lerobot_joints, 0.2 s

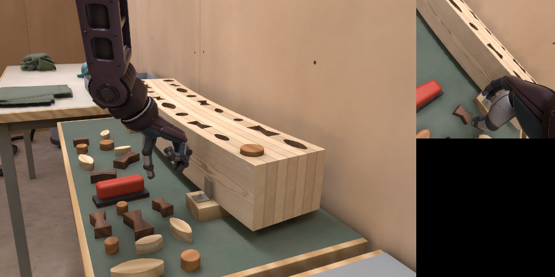R joints 65 90 -138 110 -38 -32 133, 252 -418 852, 0 0 -100, 98 -18 0, 44, tips 13 11 105, 20 67 105, 5 68 105, -8 34 55, -18 33 50. Torso joints 791. Base. Camera -178 -921 1126, 70 64 -31, 68 -73 1
{"j1.pos": 65.2, "j2.pos": 90.0, "j3.pos": -137.8, "j4.pos": 109.5, "j5.pos": -37.7, "j6.pos": -32.0, "j7.pos": 133.3, "grip.pos": 55, "thumb_x.pos": 13.0, "thumb_y.pos": 10.6, "thumb_z.pos": 104.7, "index_x.pos": 19.5, "index_y.pos": 67.1, "index_z.pos": 105.2, "middle_x.pos": 5.1, "middle_y.pos": 67.6, "middle_z.pos": 105.3, "ring_x.pos": -8.4, "ring_y.pos": 33.7, "ring_z.pos": 55.2, "little_x.pos": -17.8, "little_y.pos": 32.6, "little_z.pos": 49.8, "t1.pos": 790.9, "forward.pos": 0.0, "left.pos": 0.0, "turn_left.pos": 0.0}

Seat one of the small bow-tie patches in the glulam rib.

{"j1.pos": 51.2, "j2.pos": 81.8, "j3.pos": -130.6, "j4.pos": 103.6, "j5.pos": -42.7, "j6.pos": -37.8, "j7.pos": 143.5, "grip.pos": 55, "thumb_x.pos": 13.1, "thumb_y.pos": 10.4, "thumb_z.pos": 104.7, "index_x.pos": 19.5, "index_y.pos": 67.3, "index_z.pos": 105.2, "middle_x.pos": 5.0, "middle_y.pos": 67.7, "middle_z.pos": 105.3, "ring_x.pos": -8.4, "ring_y.pos": 33.7, "ring_z.pos": 55.3, "little_x.pos": -18.0, "little_y.pos": 32.9, "little_z.pos": 50.4, "t1.pos": 790.7, "forward.pos": -0.1, "left.pos": 0.3, "turn_left.pos": 0.0}
